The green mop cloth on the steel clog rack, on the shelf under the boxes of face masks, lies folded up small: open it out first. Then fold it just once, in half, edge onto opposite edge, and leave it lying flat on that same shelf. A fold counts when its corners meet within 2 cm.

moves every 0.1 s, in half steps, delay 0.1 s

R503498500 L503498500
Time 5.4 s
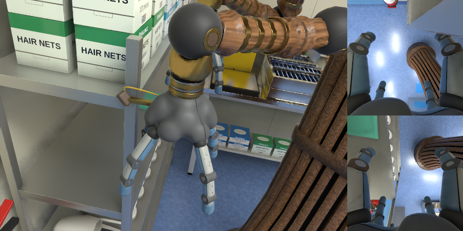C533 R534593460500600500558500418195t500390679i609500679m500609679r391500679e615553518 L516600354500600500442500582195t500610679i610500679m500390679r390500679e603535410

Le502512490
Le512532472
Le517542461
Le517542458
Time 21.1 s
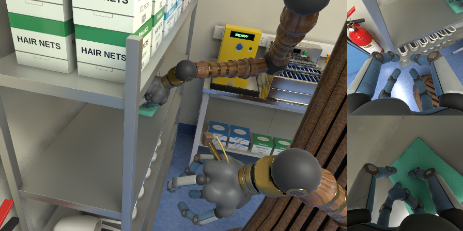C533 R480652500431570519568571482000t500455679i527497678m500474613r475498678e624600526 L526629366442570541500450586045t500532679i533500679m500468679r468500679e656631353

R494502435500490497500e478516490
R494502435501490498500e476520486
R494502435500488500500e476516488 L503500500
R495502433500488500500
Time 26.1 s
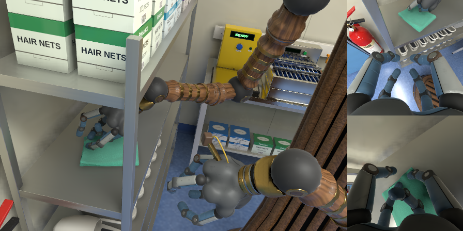C533 R452652433430571489570571510000t500455679i520499679m500474613r480499679e587621499 L526630366442570541500450586045t500532679i533500679m500468679r468500679e657631353

Ri492501499r509501498
Ri491501498r510501497
Ri490501497r511501496
Ri489501496r511501496
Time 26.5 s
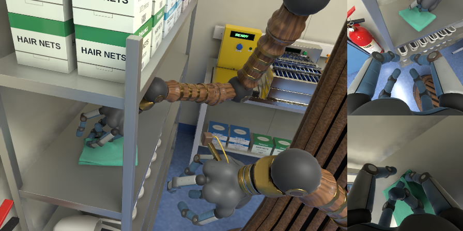C533 R452652433430571489570571510000t500455679i513499678m500474613r488500678e587621499 L526630366442570541500450586045t500532679i533500679m500468679r468500679e657631353

hold
hold
Rr507500496
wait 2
R503502500
R503504500
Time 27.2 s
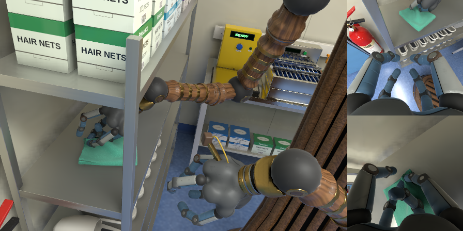C533 R452652433430571489570571510000t500455679i512499679m500474613r490500678e587621499 L526630366442570541500450586045t500532679i533500679m500468679r468500679e657631353

hold
hold
Ri508502501r492501501
hold
Ri508502501r492501501
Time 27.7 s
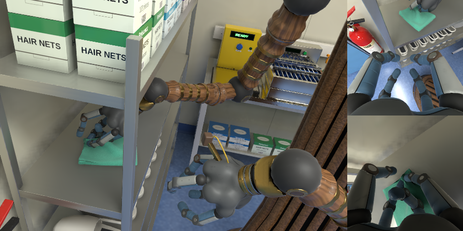C533 R452652433430571489570571510000t500455679i513498678m500474613r488499677e587621499 L526630366442570541500450586045t500532679i533500679m500468679r468500679e657631353

Ri508502500r492501500
Ri508502500r492501500
Ri509502501r490501501
Ri508502502r491501502
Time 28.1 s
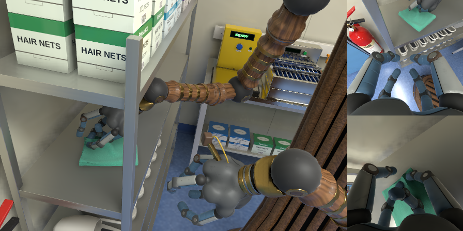C533 R452652433430571489570571510000t500455679i520498677m500474613r480499677e587621499 L526630366442570541500450586045t500532679i533500679m500468679r467500679e657631353

hold
hold
hold
Ri508502501r493501501
hold
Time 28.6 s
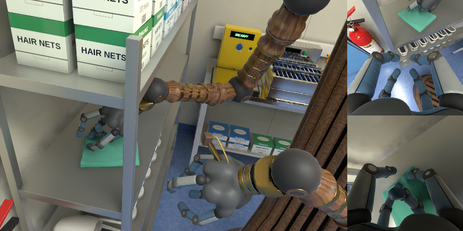C533 R452652433430571489570571510000t500455679i524498678m500474613r475499678e587621499 L526630366442570541500450586045t500532679i533500679m500468679r468500679e657631353

Ri508502501
hold
hold
hold
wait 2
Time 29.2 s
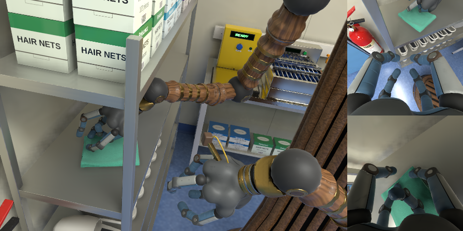C533 R452652433430571489570571510000t500455679i529498677m500474613r471499677e587621499 L526630366442570541500450586045t500532679i533500679m500468679r468500679e657631353

hold
R502496497
R502494497
R502494497
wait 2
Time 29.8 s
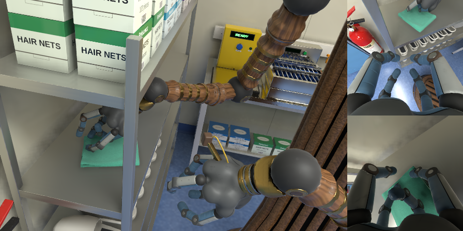C533 R452651433430571489570571510000t500455679i531499678m500474613r469500678e586621498 L526630366442570541500450586045t500532679i533500679m500468679r467500679e657631353

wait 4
Ri492501500r508500500
hold
Ri492500500r508500500
hold
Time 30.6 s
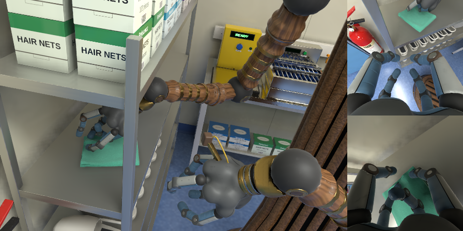C533 R452651433430571489570571510000t500455679i527500679m500474613r473500679e586621498 L526630366442570541500450586045t500532679i533500679m500468679r467500679e657631353

hold
hold
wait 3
R503502500
R503506500
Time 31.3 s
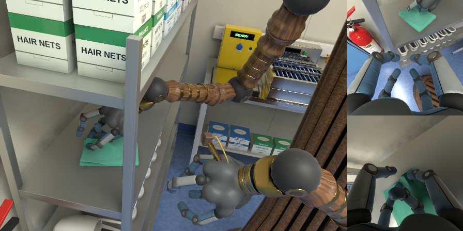C533 R452652433430571489570571510000t500455679i523499678m500474613r477499679e586621498 L526630366442570541500450586045t500532679i533500679m500468679r468500679e657631353

hold
hold
hold
Ri508502500r492502500
R503502500
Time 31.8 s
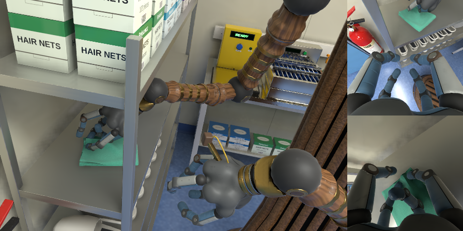C533 R452652433430571489570571510000t500455679i523498678m500474613r477498678e587621498 L526630366442570541500450586045t500532679i533500679m500468679r467500679e657631353

Ri509502500r491502500
Ri509502502r491502501
hold
hold
